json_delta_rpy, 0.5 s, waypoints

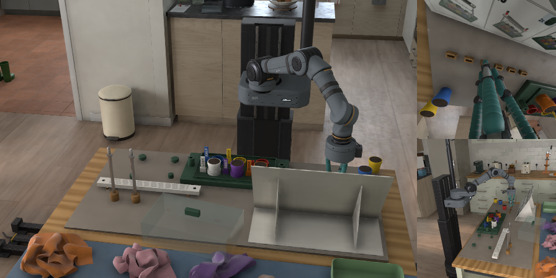R 573 311 58, 0 0 -100, 87 -49 0, 24. Base. Camera 2207 186 1141, -86 -17 -48, -19 98 -2

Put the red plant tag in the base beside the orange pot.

{"arm": {"position": {"x": -0.1, "y": -0.1, "z": -2.0}, "rotation": {"roll": 0.3, "pitch": -0.1, "yaw": 0.0}, "grip": 0.05}, "base": {"forward": 0.0, "left": -0.3, "turn_left": 0.0}}
